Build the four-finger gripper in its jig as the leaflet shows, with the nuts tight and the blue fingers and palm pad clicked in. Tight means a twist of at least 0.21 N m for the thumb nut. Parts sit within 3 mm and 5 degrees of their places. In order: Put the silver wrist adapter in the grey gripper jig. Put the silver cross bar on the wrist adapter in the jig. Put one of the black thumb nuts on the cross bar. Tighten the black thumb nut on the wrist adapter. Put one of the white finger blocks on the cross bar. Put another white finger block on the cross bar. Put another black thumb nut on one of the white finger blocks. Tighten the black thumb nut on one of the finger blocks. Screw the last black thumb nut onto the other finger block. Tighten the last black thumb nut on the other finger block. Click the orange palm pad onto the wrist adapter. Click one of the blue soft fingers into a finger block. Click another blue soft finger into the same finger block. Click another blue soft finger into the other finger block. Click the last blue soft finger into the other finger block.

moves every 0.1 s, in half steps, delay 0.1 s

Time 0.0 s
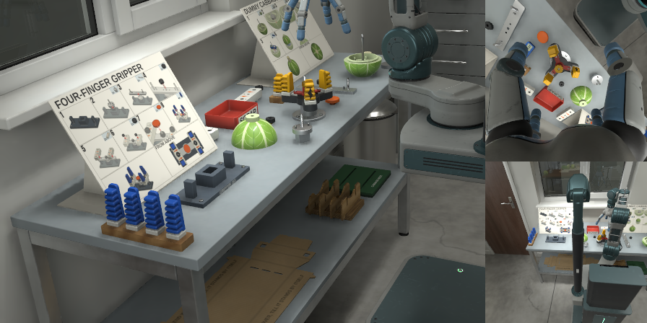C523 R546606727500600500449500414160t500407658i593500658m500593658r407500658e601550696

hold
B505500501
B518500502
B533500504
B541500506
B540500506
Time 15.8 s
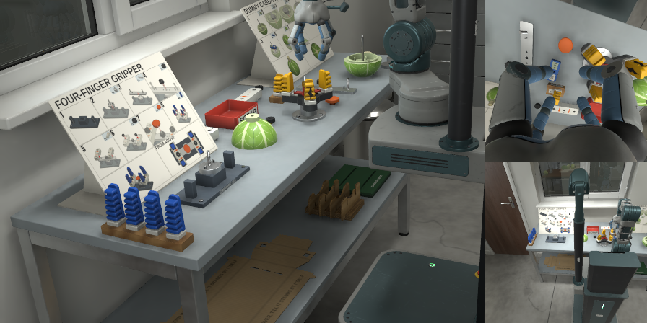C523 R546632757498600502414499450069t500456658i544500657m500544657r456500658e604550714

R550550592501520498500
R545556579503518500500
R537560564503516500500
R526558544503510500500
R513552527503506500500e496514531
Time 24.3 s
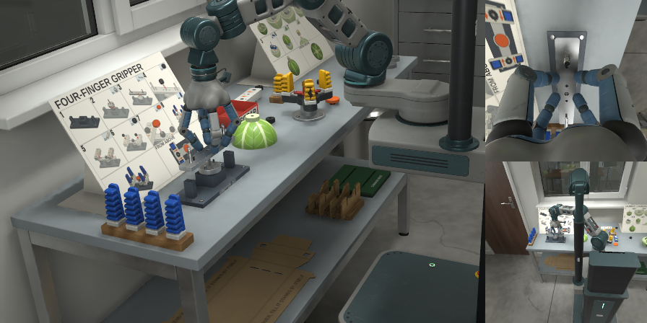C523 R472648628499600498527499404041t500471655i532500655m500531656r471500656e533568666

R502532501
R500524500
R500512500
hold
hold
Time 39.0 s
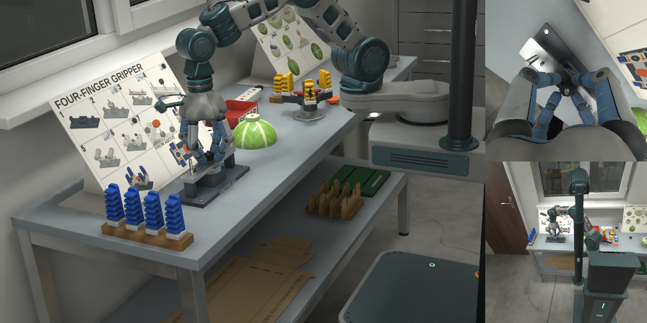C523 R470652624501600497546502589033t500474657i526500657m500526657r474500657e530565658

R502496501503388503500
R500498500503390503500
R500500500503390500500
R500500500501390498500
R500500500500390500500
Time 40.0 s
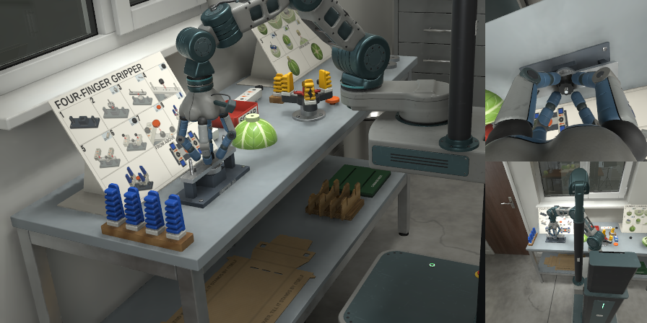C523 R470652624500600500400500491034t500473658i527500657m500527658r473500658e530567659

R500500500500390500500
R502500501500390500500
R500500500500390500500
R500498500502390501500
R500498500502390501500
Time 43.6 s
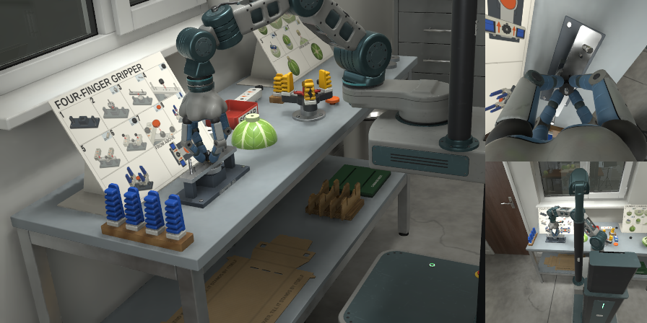C523 R470652624500600500551500414020t500481657i520500657m500520657r481500657e530571661

R502498501500612500500
R502498501500610500500
R502498501500610500500
R500498500500612500500e500500500
R500496500500612500500
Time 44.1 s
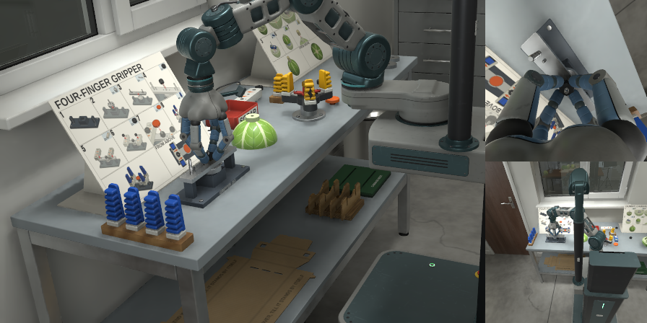C523 R470652624500600500453500412020t500481657i520500657m500520657r481500657e530569660

R502496501498610499500
R501498498498610499500t500527483m500459468
R500498500500610500500
R500498500500610500500
R500498500500612500500
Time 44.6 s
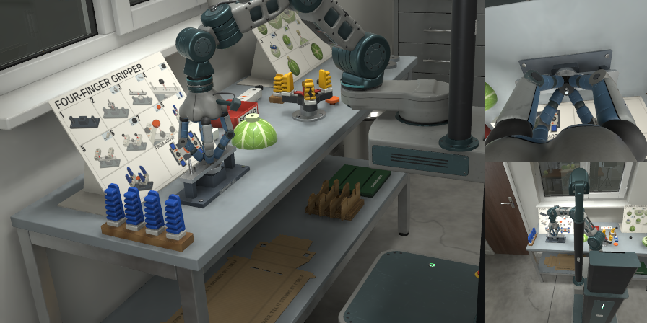C523 R470652624500600500400500495020t500481657i520500657m500520657r481500657e530568659

R500498500500612500500
R500496500499610502500
R500496500499610502500
R501496498500612500500e501498498
R501498498500612500500
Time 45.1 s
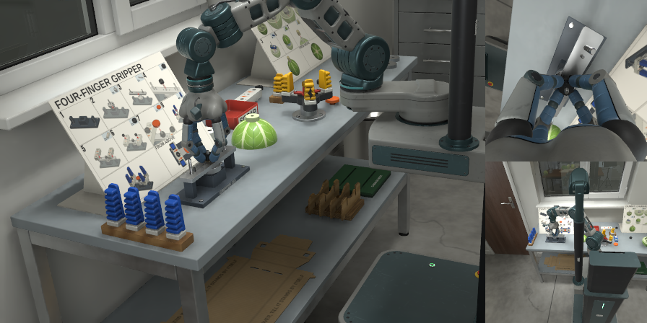C523 R470652624500600500444500583020t500481657i520500657m500520657r481500657e530566658

R500498500500610500500
R500498500500610500500
R500498500499612502500
R500498500499604502500t500521488i468500479m500467478r532500478
R500496500500564500500t500507496i488500494m500488494r512500494
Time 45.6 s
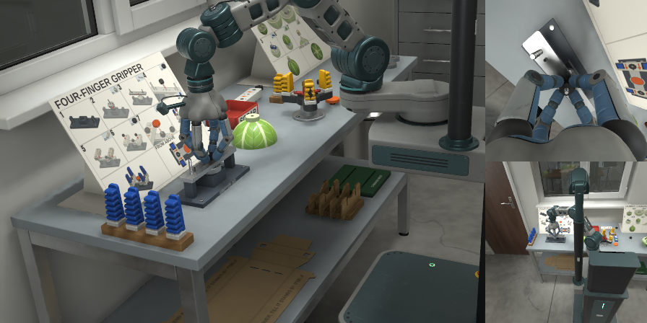C523 R470652624500600500542500591020t500481657i520500657m500520657r481500657e531565657

R500496500500524500500t500499500i501500500m500501500r499500500
Rt500497500i503500500m500503500r497500500
Rt500496500i505500500m500505500r496500500
hold
Ri501500500r497500500
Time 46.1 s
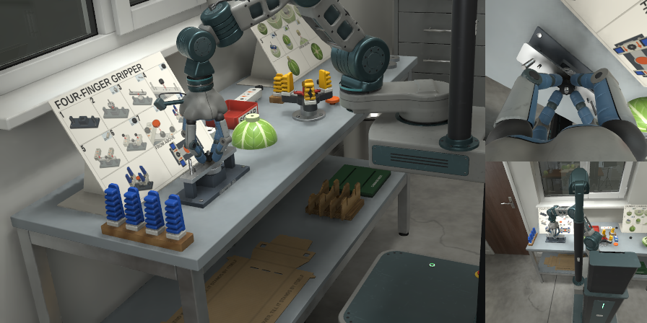C523 R470652624500600500559500581029t500477657i525500657m500525657r477500657e531564656

Rt500498500i501500500r497500500
R502500501500492500500t500498500
R500500500500454500500
R500500500500414500500
R500500500500394500500i501500500m500501500
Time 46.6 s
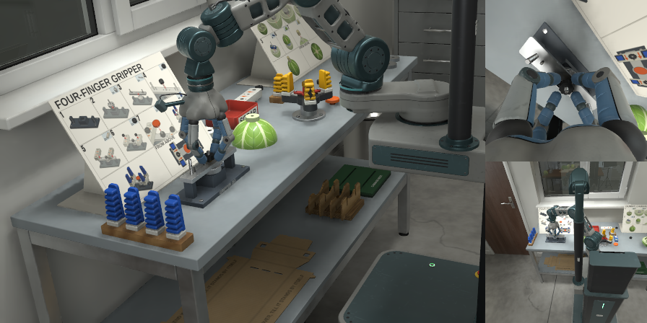C523 R470652624500600500539500592033t500474657i526500657m500526657r474500657e531564656

R500500500500390500500
R499500502500390500500t500499500
R500500500500388500500
R502500501502388501500e501510508
R502500501502390501500
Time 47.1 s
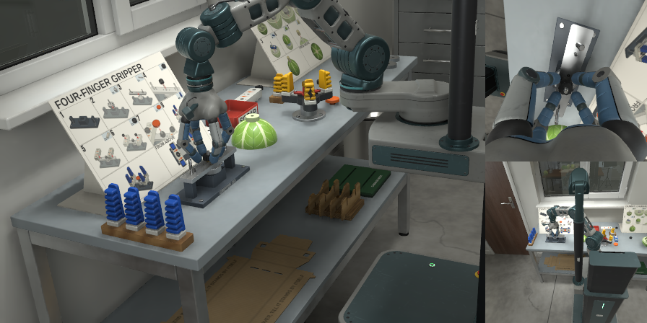C523 R470652624500600500442500581035t500473657i527500657m500527657r473500657e530566658

R500500500500390500500
R498500499500390500500
R500500500500390500500
R502498501500390500500
R500500500500390500500
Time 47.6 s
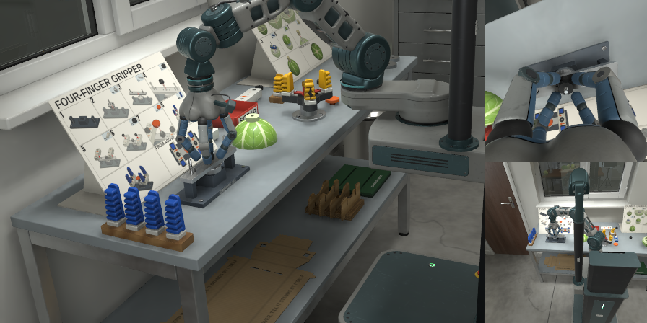C523 R470652624500600500400500503035t500473657i527500657m500527657r473500657e530568659

R500500500500390500500
R500500500503390500500
R500500500502390501500
R501500498500390500500e500508506
R502500501500390500500
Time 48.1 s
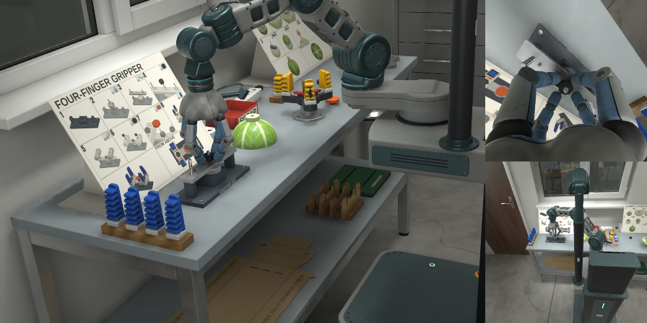C523 R470652624500600500446500416035t500473657i527500657m500527657r473500657e530569660

R500500500500390500500
R500500500502390501500
R499500502502390501500
R500498500500390500500
R501500498500388500500
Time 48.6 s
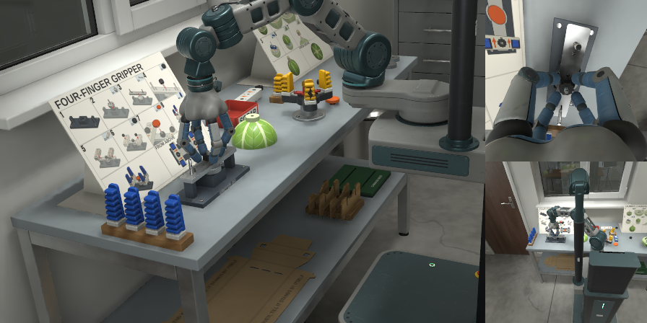C523 R470652624500600500553500415035t500473657i527500657m500527657r473500657e530570661

R500500500500388500500e500510506
R500498500502390501500
R500500500502398501500t500504500i496500500m500495500r505500500
R500500500500436500500
R500500503500476500500i496500500m500495500r505500500
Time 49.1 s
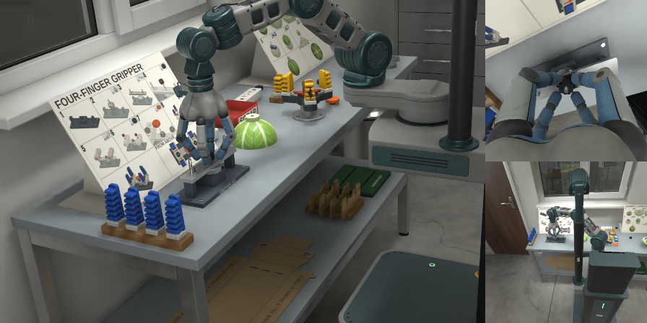C523 R470652624500600500600500495031t500475657i525500657m500525657r476500657e530572661

Rt500504500i496500500m500495500r505500500
Ri496500501m500495500r501500500
R500500500t500501501i496500501m500500499
Rt500509495i485500492m500483491r517500491
Rt500518490i473500483m500471482r531500482
Rt500519488i470500480m500468480r533500479
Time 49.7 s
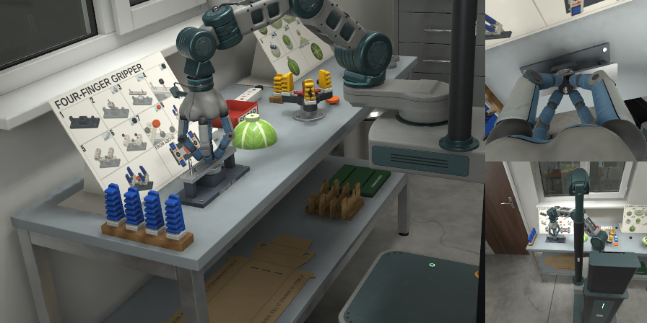C523 R470652624500600500600500500023t500479657i520500658m500521657r479500658e530572662

Rt500518490i471500481m500469481r532500480
hold
Rr531500481
hold
R500498500500508500500
R500498500500546500500
R500498500500586500500
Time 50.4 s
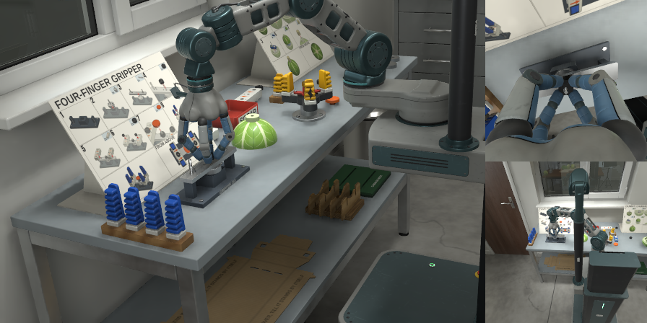C523 R470652624500600500600500493021t500480656i520500657m500520657r480500657e530572662

R500498500499606502500t500519490i469500480m500468480r533500479
R500498500499610502500t500521488i466500476m500464476r537500475
R500498500500612500500t500524486i462500472m500461472r540500471
R500498500501612498500t500525484i461500470m500460470r541500469e500500497
R500498500500610500500
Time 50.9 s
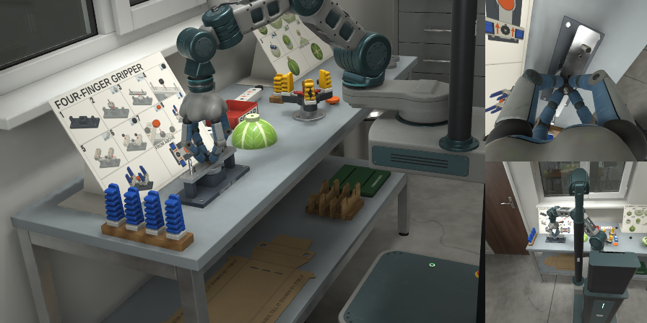C523 R470652624500600500550500413020t500480656i519500657m500519657r480500657e530570661

R500498500500610500500
R500498500500612500500
R500498500500612500500
R500498500500610500500
R500498500498610499500
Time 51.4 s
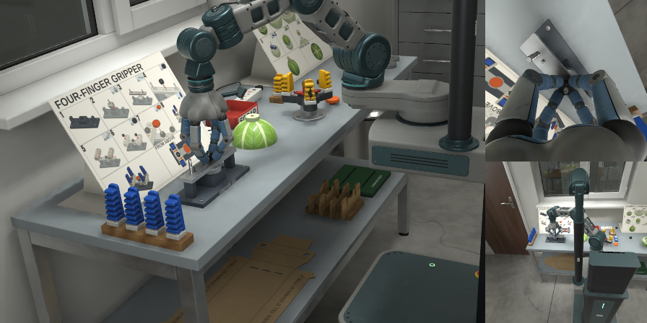C523 R470652624500600500451500413020t500480655i519500657m500519657r480500657e530569660

R500498500498610499500
R500498500500610500500e498500499
R500498500500610500500
R500498500500610500500
R500498500500612500500
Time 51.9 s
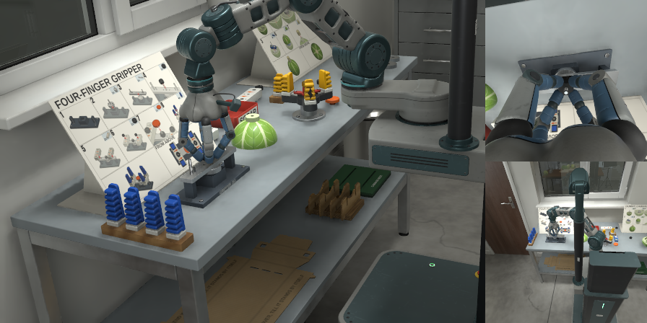C523 R470652624500600500400500496020t500480655i519500657m500520657r480500657e530568659

R500498500500612500500
R500498500497610500500
R500498500497610500500
R500498500500610500500
R500498500500610500500t500524485i461500469m499460470
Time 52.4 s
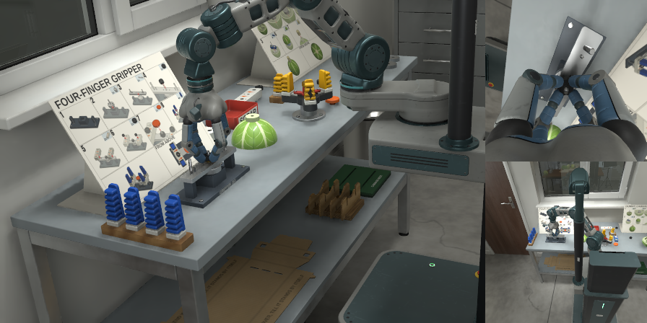C523 R470652624500600500445500583020t500480655i519500657m500520657r480500657e530567658

R502498501500610500500
R502498501499612502500
R500498500499612502500
R500498500500604500500t500519490i469500479m499468480r533500479e501500498
R500498500500564500500t500507497i488500494m500488494r512500494
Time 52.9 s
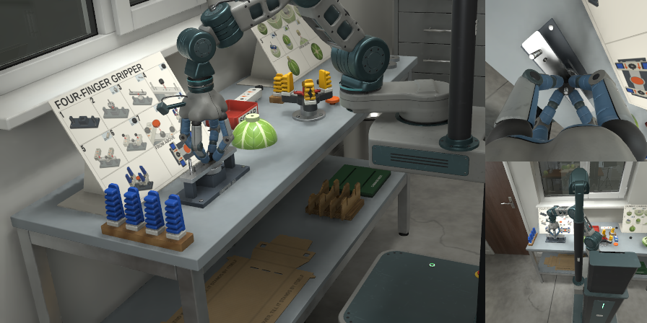C523 R470652624500600500543500590020t500480655i519500656m500520657r480500657e531565656

R500498500500524500500t500499500i501500500m500501500r499500500
R500498500t500497500i503500500m500503500r497500500
Rt500497500i503500500m500503500r497500500
hold
hold
Ri502500500m500502500r497500500
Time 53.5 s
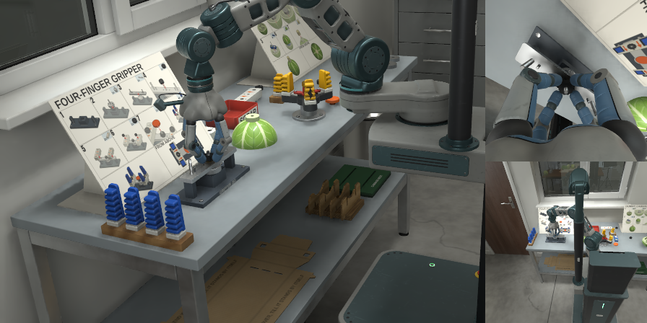C523 R470652624500600500559500580028t500476656i523500657m500523657r476500657e531565656

R500500500500492500500t500498501i503500500m500503500
R500500500500454500500
R500500500500414500500t500498501
R502500501500394500500
R502500501500390500500t500499500
